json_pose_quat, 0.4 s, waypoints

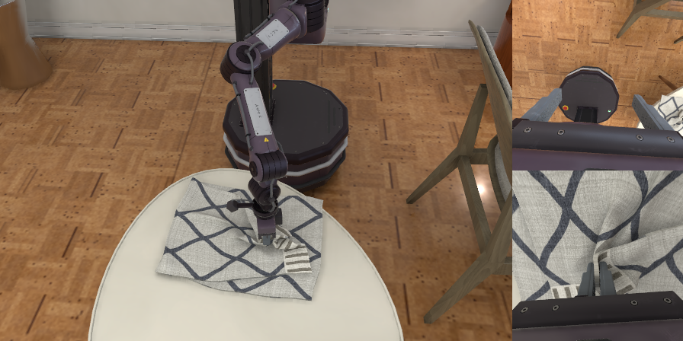R -9 -728 393, 1 -2 -100, -17 99 -2, 6. L 372 -49 875, 0 0 -100, 0 -100 0, 110. Camera 86 -1522 1489, -10 69 -71, 99 11 -3
{"right": {"position": [-0.009, -0.728, 0.393], "rotation": [0.003, -0.084, 0.996, -0.010], "gripper": 0.006}, "left": {"position": [0.372, -0.049, 0.875], "rotation": [0.001, -1.000, 0.000, 0.001], "gripper": 0.110}}

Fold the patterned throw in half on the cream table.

{"right": {"position": [-0.009, -0.743, 0.387], "rotation": [0.002, -0.122, 0.992, -0.017], "gripper": 0.005}, "left": {"rotation": [0.001, -1.000, 0.000, 0.000]}}
